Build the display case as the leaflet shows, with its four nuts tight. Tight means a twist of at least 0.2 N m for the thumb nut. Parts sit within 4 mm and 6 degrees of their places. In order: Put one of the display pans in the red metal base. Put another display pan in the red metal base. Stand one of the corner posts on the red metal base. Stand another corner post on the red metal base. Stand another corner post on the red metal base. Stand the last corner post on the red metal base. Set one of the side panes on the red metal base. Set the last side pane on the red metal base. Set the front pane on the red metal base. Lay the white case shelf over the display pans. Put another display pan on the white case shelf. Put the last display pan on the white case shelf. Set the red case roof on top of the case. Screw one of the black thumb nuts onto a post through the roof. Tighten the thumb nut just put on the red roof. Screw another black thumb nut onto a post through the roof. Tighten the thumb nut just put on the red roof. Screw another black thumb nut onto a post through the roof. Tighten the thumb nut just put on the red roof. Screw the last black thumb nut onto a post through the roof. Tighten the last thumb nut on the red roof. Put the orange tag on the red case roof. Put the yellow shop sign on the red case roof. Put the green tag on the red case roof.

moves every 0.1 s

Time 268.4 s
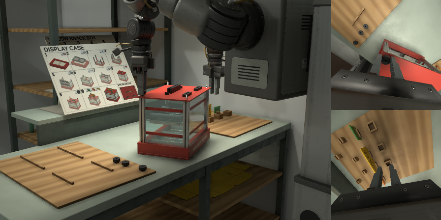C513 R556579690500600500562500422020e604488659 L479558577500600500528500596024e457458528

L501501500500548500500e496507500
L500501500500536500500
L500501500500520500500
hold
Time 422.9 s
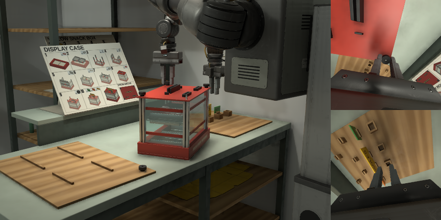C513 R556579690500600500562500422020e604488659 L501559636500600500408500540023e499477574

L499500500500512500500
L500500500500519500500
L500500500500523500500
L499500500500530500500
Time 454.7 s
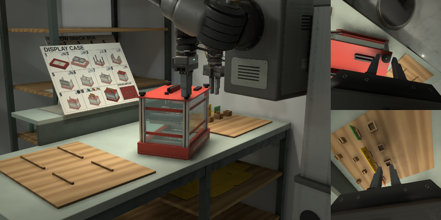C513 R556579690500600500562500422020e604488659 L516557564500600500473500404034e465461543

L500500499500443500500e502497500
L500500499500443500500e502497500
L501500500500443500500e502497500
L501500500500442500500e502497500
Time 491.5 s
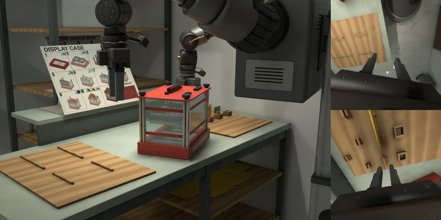C513 R524592678500600499575499434020e578496668 L467547498500600500538500408049e464461439

R498519500e494508499
R500519500
R500516501
R500513501
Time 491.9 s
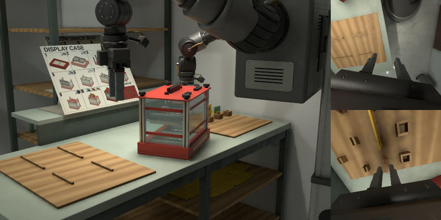C513 R523599679500600499575499434020e575499667 L467547498500600500538500408049e464461439

R501512500
R501511500
R500510500
R500509500
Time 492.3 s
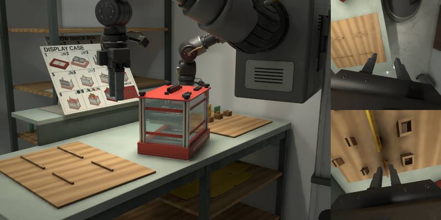C513 R523604679500600499575499434020e575502667 L467547498500600500538500408049e464461439

hold
hold
hold
R500500500500499500480
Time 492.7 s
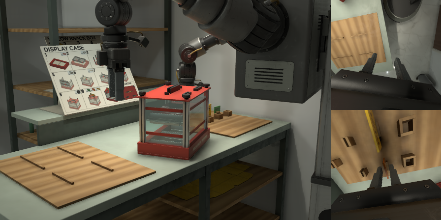C513 R523605679500600499575499434020e574503667 L467547498500600500538500408049e464461439

R500500500
hold
hold
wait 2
R500494500
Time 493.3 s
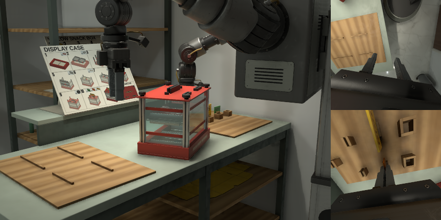C513 R523605679500600499575499434003e574503667 L467547498500600500538500408049e464461439

R500488499
R500484499
R501483499
R502478498
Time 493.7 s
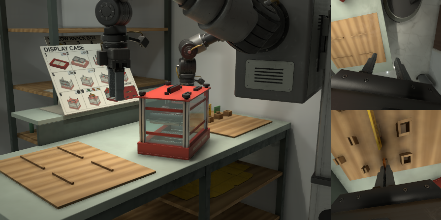C513 R523600678500600500575500434003e576500667 L467547498500600500538500408049e464461439

R503472497500499500500
R504466494
R505460491500498500500
R504457490500497500500e511471501
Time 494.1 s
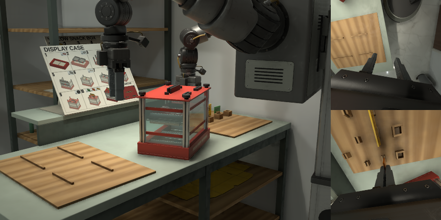C513 R525587676500600500576500435003e580492669 L467547498500600500538500408049e464461439

R504455490500497500500
R503454489500497499500
R503453488500497499500e507468496
R503452488e507464494
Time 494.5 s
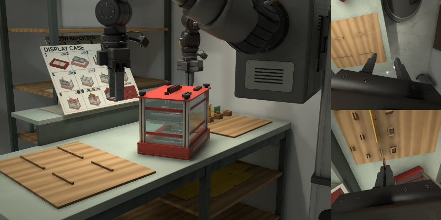C513 R526569672500600500579500439003e584480668 L467547498500600500538500408049e464461439

R505453488499498500500e508465493
R505458487499497500500e508466492
R505464485500497500500e506470492
R502470482500497499500e503477492
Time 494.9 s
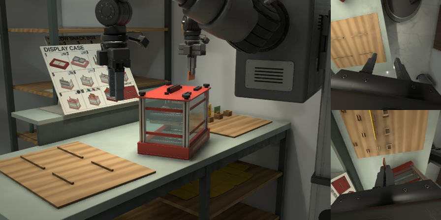C513 R528552667499600500581501442003e587467665 L467547498500600500538500408049e464461439

R501476477500497499500e501479491
R498482473500497500500e498479490
R497487468500497500500e496482491
R498492462499497500500e493489493
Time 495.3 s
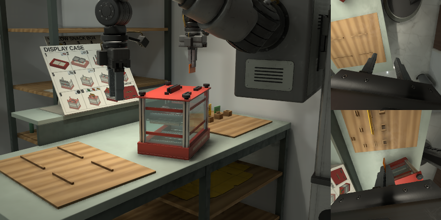C513 R527544657500600500583500445003e587459662 L467547498500600500538500408049e464461439

R498496456499497500500e491493493
R497499452499496500500e486494491
R495500450500496500500
R494499448500496500500
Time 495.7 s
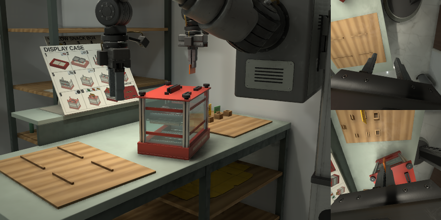C513 R526543638500600500586500449003e582456658 L467547498500600500538500408049e464461439

R494499448499496500500
R493500449499496500500
R492500452499496500500
R493500454499496500500e472492479
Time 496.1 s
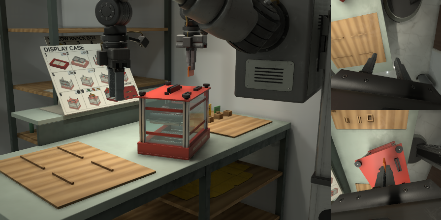C513 R523543618500600500589500454003e571454652 L467547498500600500538500408049e464461439

R494501455500496500500e473492477
R494500453500497500500e472493475
R495500450500496500500e471495473
R495499453499497500500e473495473
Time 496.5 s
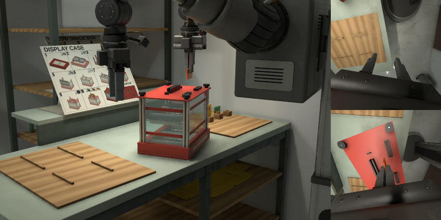C513 R521543600500600501591500458003e560451642 L467547498500600500538500408049e464461439

R496501458499497500500
R496501464499497500500
R496501469500497500500
R496501475500498500500
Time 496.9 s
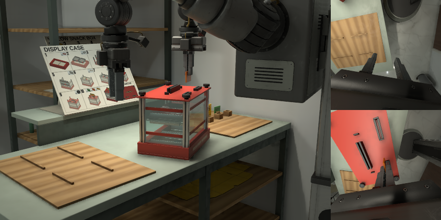C513 R519543585500600500592500462003e551450633 L467547498500600500538500408049e464461439

R497502481
R498505487499499500500
R499509493
R500511497
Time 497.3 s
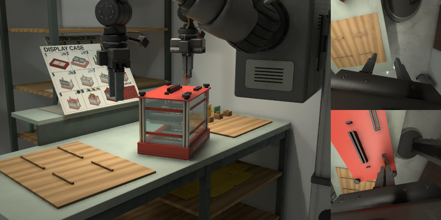C513 R518545579500600500593500463003e547452629 L467547498500600500538500408049e464461439

R500511499
R499510500
R499508500
R500505499
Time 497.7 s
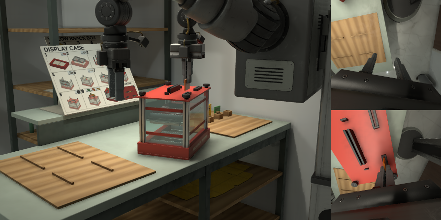C513 R518549578500600499593500463003e545455629 L467547498500600500538500408049e464461439

hold
hold
hold
R500501501
R500503501
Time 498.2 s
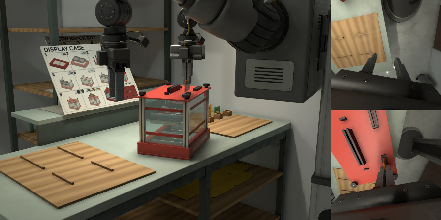C513 R518550578500600499593500463003e544455629 L467547498500600500538500408049e464461439

R500504502
R500504502
R500503501500499500500
hold
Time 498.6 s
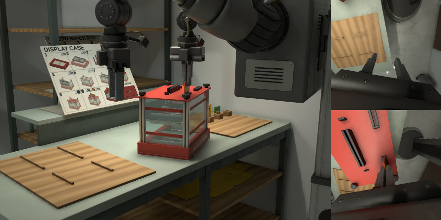C513 R518551579500600499593500463003e544456629 L467547498500600500538500408049e464461439

hold
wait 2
R500500499
hold
hold
